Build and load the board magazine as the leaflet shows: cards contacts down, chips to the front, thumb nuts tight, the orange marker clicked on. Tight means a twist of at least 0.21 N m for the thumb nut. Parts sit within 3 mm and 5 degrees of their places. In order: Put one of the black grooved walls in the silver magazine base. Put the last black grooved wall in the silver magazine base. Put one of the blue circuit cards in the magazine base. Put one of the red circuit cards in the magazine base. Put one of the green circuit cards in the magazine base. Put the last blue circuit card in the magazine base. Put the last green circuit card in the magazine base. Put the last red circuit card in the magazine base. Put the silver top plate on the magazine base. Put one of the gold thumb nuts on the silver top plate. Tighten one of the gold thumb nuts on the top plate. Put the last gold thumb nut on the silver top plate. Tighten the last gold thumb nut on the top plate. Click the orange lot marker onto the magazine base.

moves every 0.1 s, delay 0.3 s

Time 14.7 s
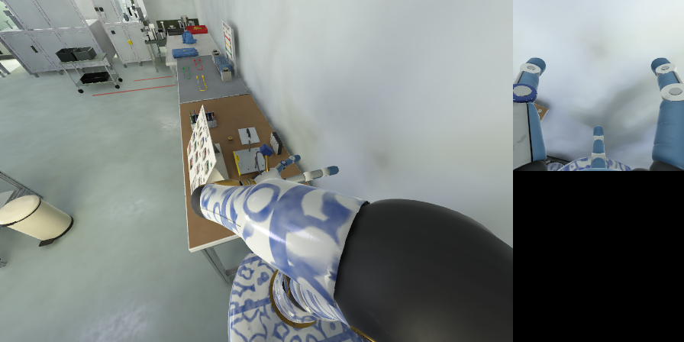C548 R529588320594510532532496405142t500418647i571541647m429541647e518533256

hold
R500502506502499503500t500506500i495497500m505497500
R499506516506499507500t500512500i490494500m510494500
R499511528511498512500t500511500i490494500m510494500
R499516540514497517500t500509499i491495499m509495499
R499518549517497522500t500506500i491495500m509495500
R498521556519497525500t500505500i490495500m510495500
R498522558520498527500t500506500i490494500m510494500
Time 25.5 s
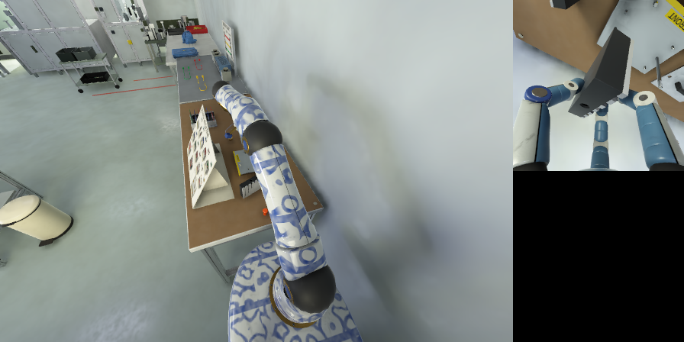C548 R493631412547588507476505597019t500471647i507510642m493509642e498569334

R500506499
Rt500528488i486487488m514487488
hold
hold
R500510500i487485488m512485489
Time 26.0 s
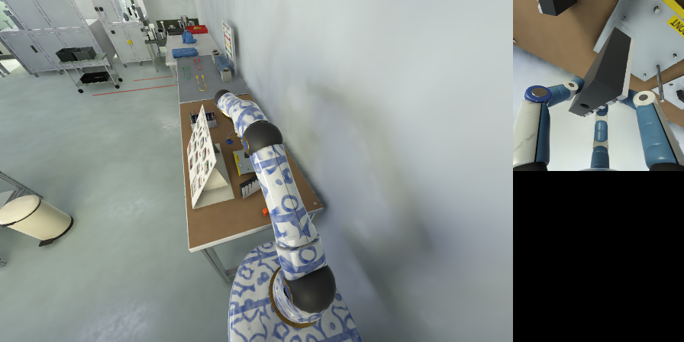C548 R494638412546588507476505597020t500471647i507510642m493510642e498570334

R500522501
R500532501
R500535501
R500535501
R500532502
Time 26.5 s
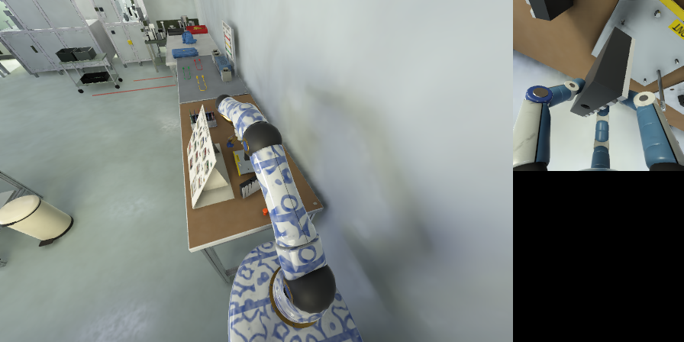C548 R493644412546588507476505597019t500472647i507510642m495511641e498571335

R501525502i488485489m510485490
R501518501
R501510501
hold
hold
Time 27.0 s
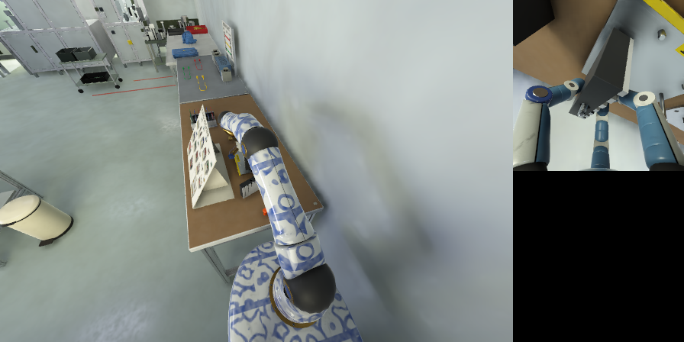C548 R493660412546588507477505597019t500471647i506510641m495510641e496576338

R501501502t500521491i490490492m508489493
Rt500507498i497496498m503496498
Rt500499500i501500500m499500500
Rt500499500i501501500m499501500
Rt500499500i502501500m499501500
Rt500499500i502501500m498501500
Rt500496499i508503501m492503501
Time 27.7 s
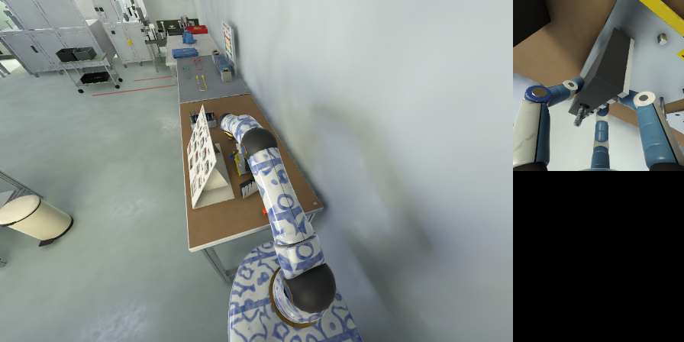C548 R493661412546588507477505597021t500469647i507510642m494510641e496577338

Rt500490499i518507504m481507504
Rt500489499i520507504m479507504
Rt500494500i517506504m483506504
Rt500501500m490503502
Rt500504500i506501501m494501501
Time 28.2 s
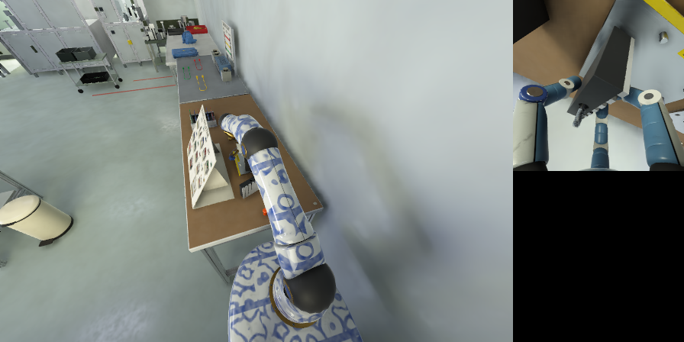C548 R494662412546588507476505597035t500464647i515514643m486514643e496577338

Rt500504500
hold
hold
R495490499
R490479498
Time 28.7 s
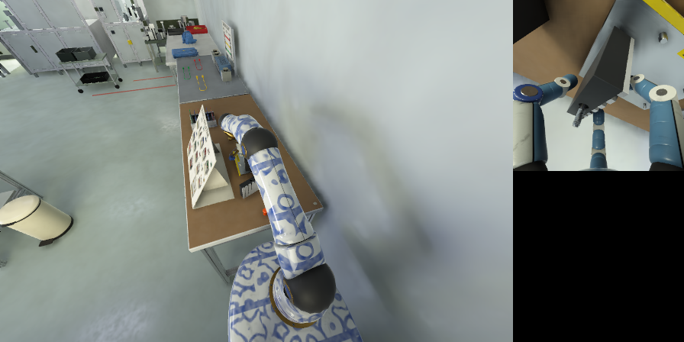C548 R493662412546588507476505597060t500461647i533519647m467519646e496577338

R484468497
R482462496502501501500t500497500i502502500m497502500
R488460493508506507500t500494500i505503500m495503500
R499460490516511513500m495503500
R511462488519514516500e530444463
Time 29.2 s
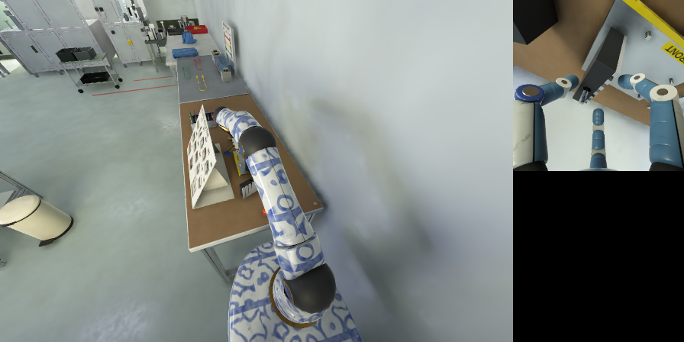C548 R488652412546589508476504597060t500462647i533519647m467519646e495575336

R516464486519514519500e534447457
R516465485518514521500e532454453
R514464483517515522500e529462451
R512463483515515523500
R511463483513514523500
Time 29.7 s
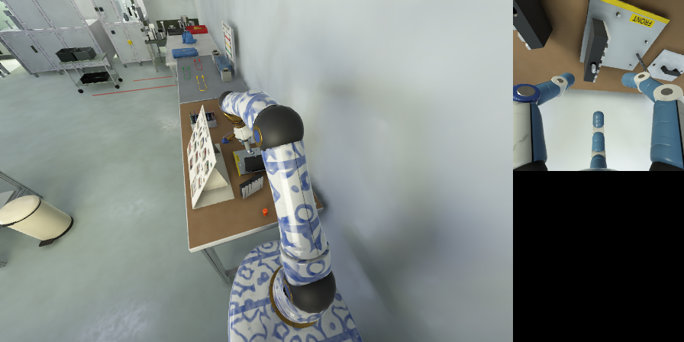C548 R490632406525593527500472596072t500456647i538522647m462522646e505552320

R510466485511512522500
R509470486509510520500
R508477490506508515500
R505484493504506511500
R502492497
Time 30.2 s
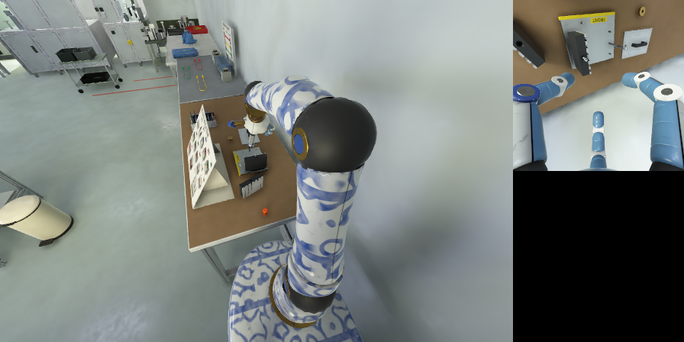C548 R495613399497588548539456581072t500456647i538522647m462522646e518536295

R501497499500500502500
hold
R500500500500500500500
hold
hold
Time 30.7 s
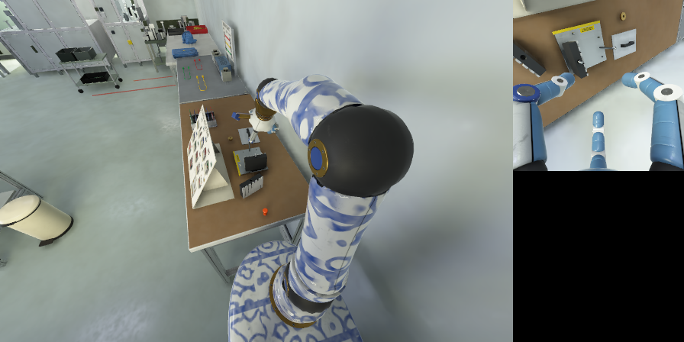C548 R497607396489584553550458576072t500456647i538522647m462522646e521533285

R500499500
R500495500e500494500
R500487500e500486500
R500481500e500480500
R500480500e500480500
R500485500e500484500
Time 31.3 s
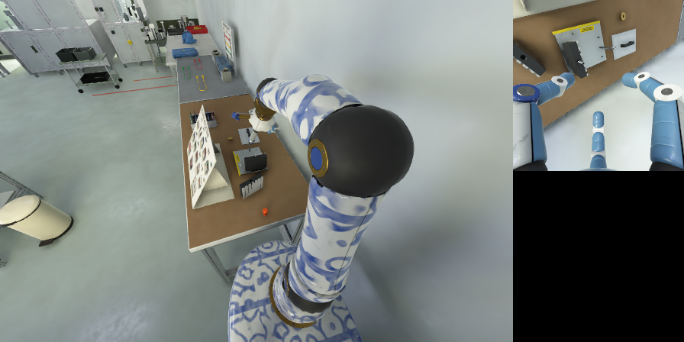C548 R497607396489584553550458576072t500456647i538522647m462522646e521533285

hold
hold
hold
hold
hold
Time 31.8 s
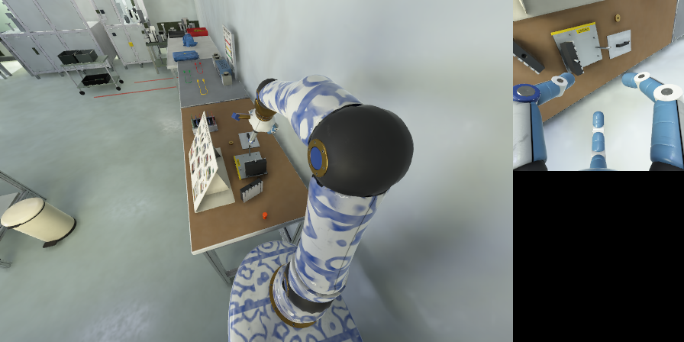C548 R497608396489584553550458576072t500456647i538522647m462522646e521533285

hold
B499501498
B498504496
B497507493
B497509489
B496512486
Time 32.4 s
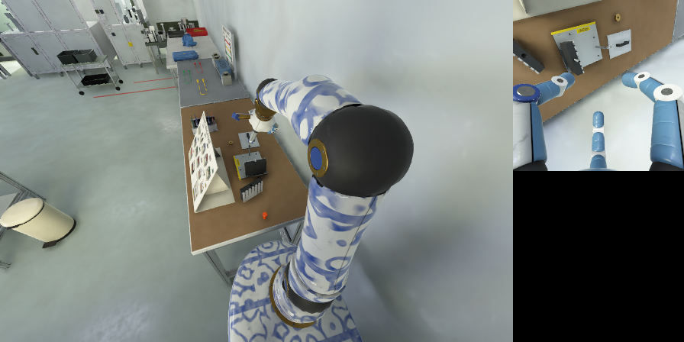C548 R497607396489584553550458576072t500456647i538522647m462522646e521533285

B494514484
B493517481
B492519478
B491522475
B490524472
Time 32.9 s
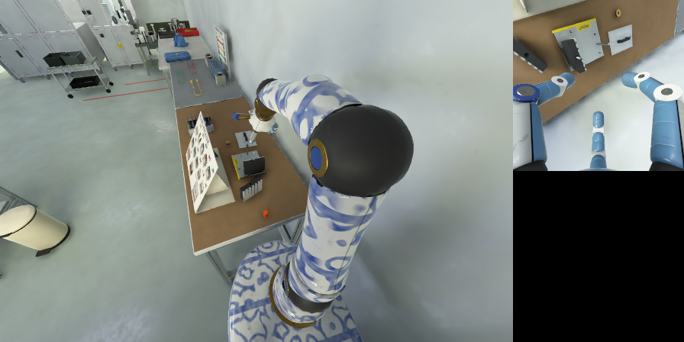C548 R497607396489584553550458576072t500456647i538522647m462522646e521533286

B490527469
B489529467
B488531465
B487533463
B486535460
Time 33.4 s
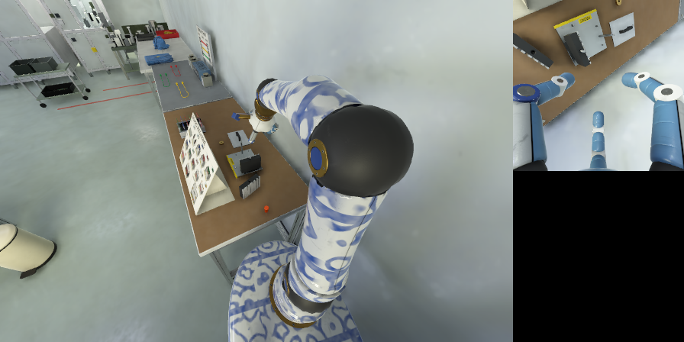C548 R497607396489584553550458576072t500456647i538522647m462522646e522533286

B486537458
B486538457
B485539455
B484541453
B484543452
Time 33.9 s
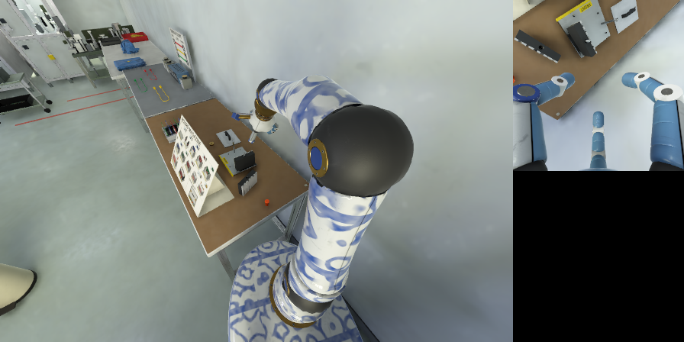C548 R497607396489584553550458576072t500456647i538522647m462522646e522533287

B484544451
B484544449
B483545448
B482546448
B482546448
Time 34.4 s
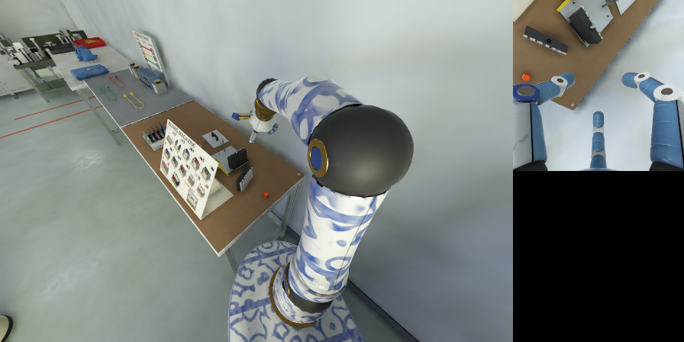C548 R497607396489584553550458576072t500456647i538522647m462522646e522533287

B483547447
B483547447
B483547446
B483547447
B482547447
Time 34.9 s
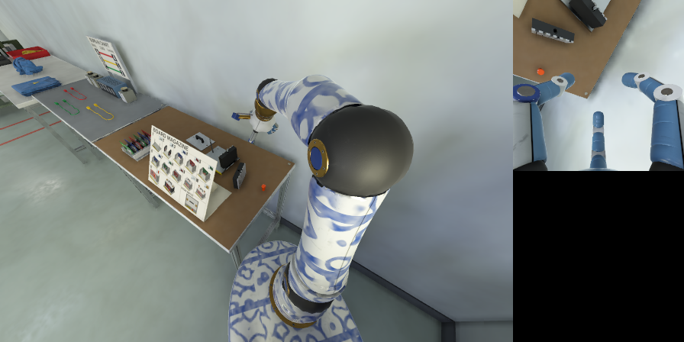C548 R497607396489584553550458576072t500456647i538522647m462522646e522533287

B482546447
B483546448
B484545450
B484544451
B484542451
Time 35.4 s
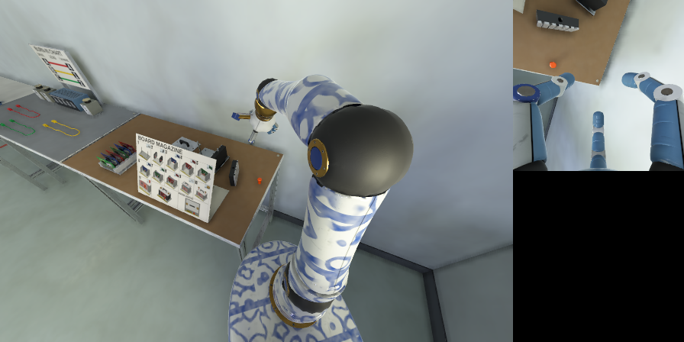C548 R497607396489584553550458576072t500456647i538522647m462522646e522533287

B484542452
B485540454
B485539456
B486537458
B486536460
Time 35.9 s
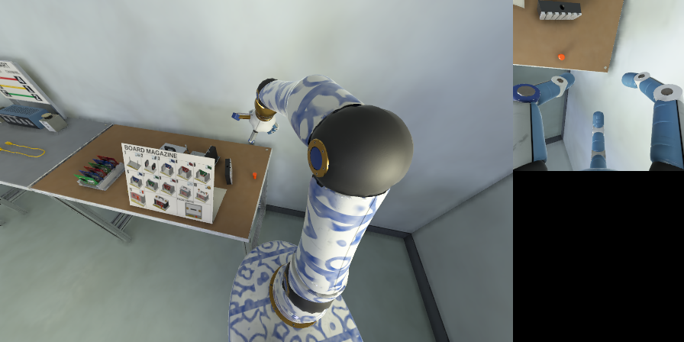C548 R497607396489584553550458576072t500456647i538522647m462522646e522533287

B487534462
B488532464
B489529466
B489527468
B490525471
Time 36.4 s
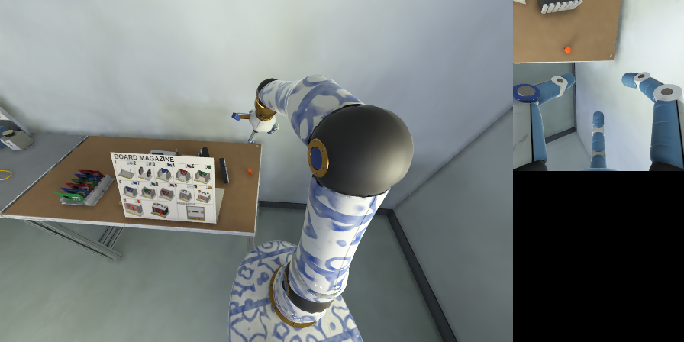C548 R497607396489584553550458576072t500456647i538522647m462522646e522533286

B491523474
B492521477
B492518480
B493515482
B495513485
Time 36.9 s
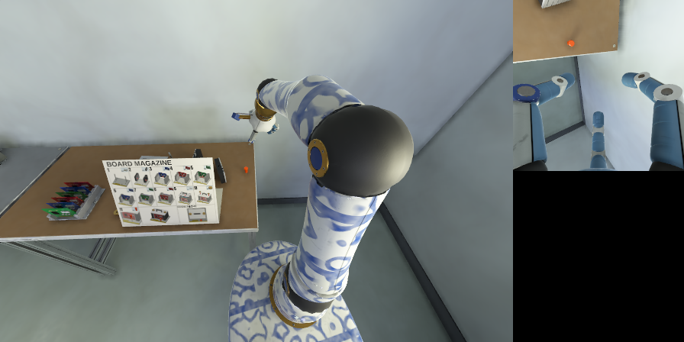C548 R497607396489584553550458576072t500456647i538522647m462522646e522533286

B496510488
B497507491
B498505494
hold
B500503500
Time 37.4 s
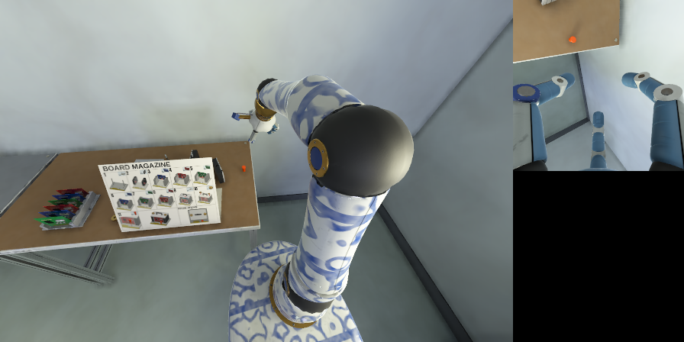C548 R497607396489584553550458576072t500456647i538522647m462522646e521533285

B501506500
B502512499
B503518498
B504524497
B505529497
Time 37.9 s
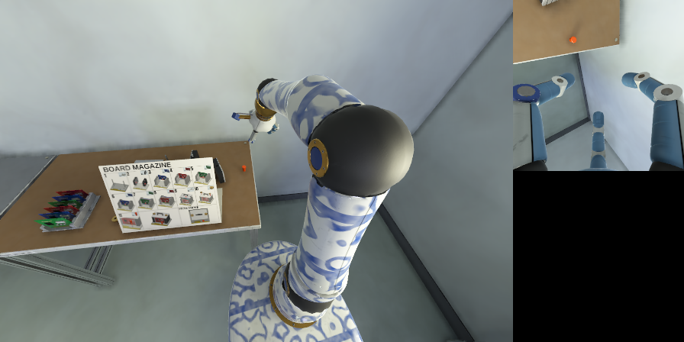C548 R497607396489584553550458576072t500456647i538522647m462522646e521533285

B506534497
B507538496
B508543495
B508547495
B509551495
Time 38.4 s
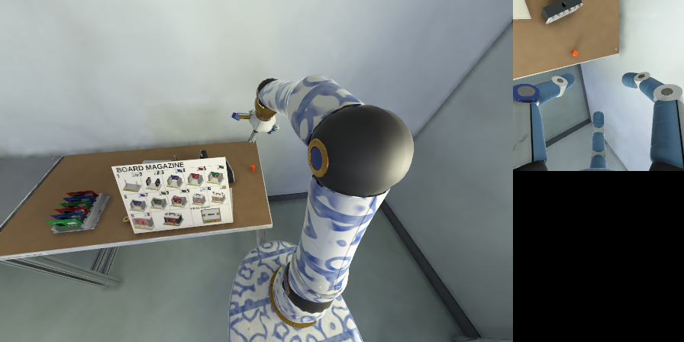C548 R497607396489584553550458576072t500456647i538522647m462522646e523533285

B510554495
B510556494
B510558494
B511560494
B511561494
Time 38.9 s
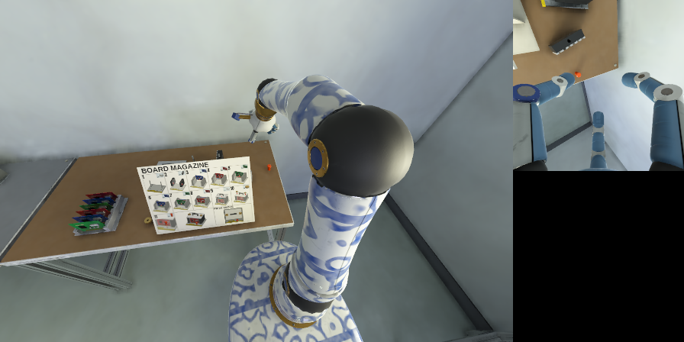C548 R497607396489584553550458576072t500456647i538522647m462522646e524533285

B511562494
B511562494
B511561494
B510559494
B510557494
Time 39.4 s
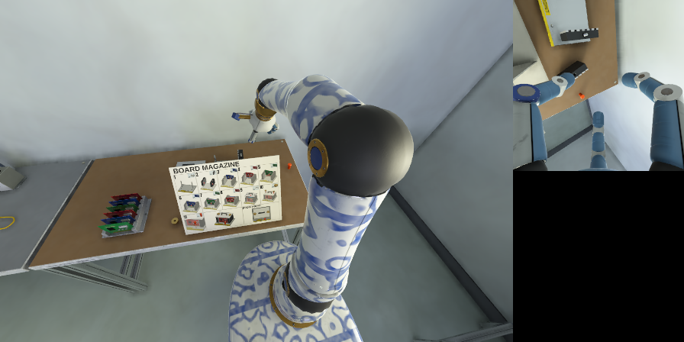C548 R497607396489584553550458576072t500456647i538522647m462522646e524533286

B510556494
B510554494
B509550495
B508546495
B507541496
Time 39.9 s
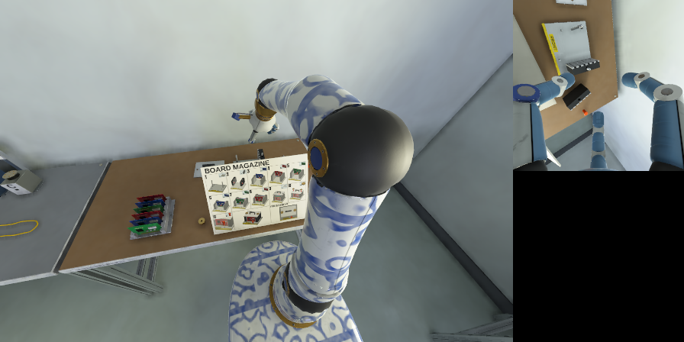C548 R497607396489584553550458576072t500456647i538522647m462522646e524533285

B506537496
B506532497
B505528497
B504522498
B503517498
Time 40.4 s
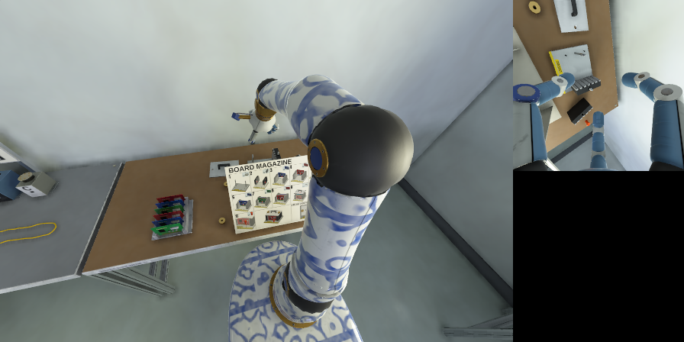C548 R497607396489584553550458576072t500456647i538522647m462522646e523533285

B502511499
hold
hold
hold
hold
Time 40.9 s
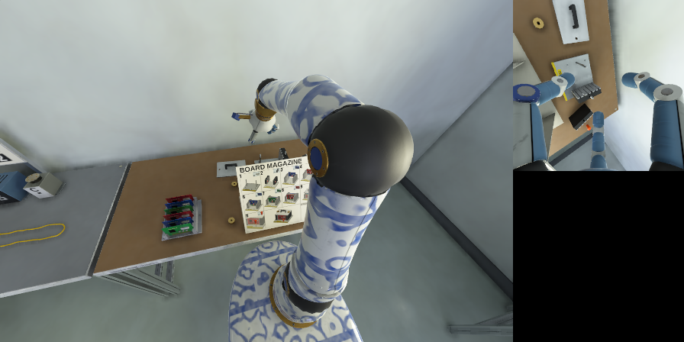C548 R497607396489584553550458576072t500456647i538522647m462522646e521533285

hold
hold
hold
B505498500
B513496500
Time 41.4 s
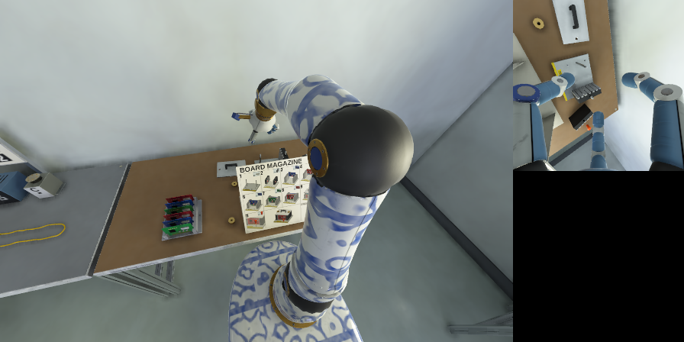C548 R497607396489584553550458576072t500456647i538522647m462522646e521533285

B521493500
B522492500
B516494500
hold
hold
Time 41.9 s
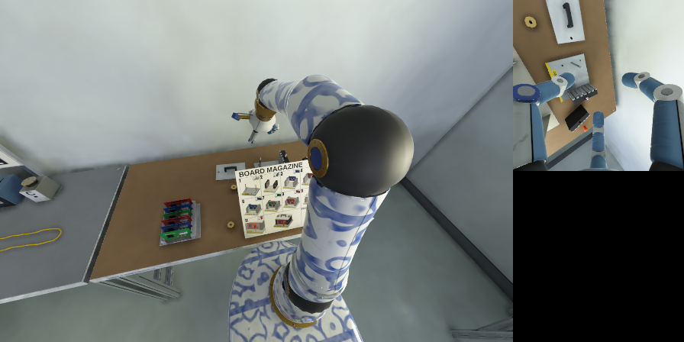C548 R497607396489584553550458576072t500456647i538522647m462522646e521533284

hold
hold
hold
hold
R509504500499501501500
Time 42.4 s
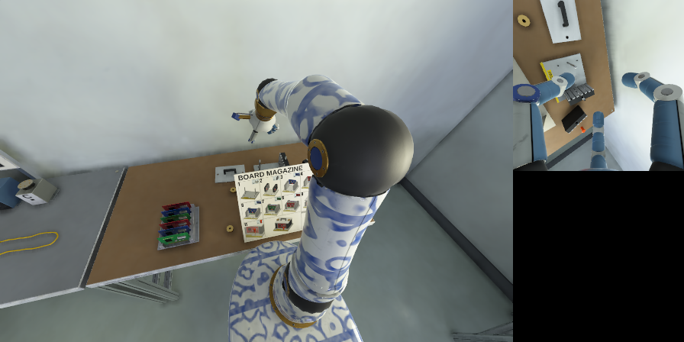C548 R497607396489584553550458576072t500456647i538522647m462522646e521533285

R520510501497503502500
R533515502495505503500
R541520502494506503500
R549524503493507504500
R554526503492509505500
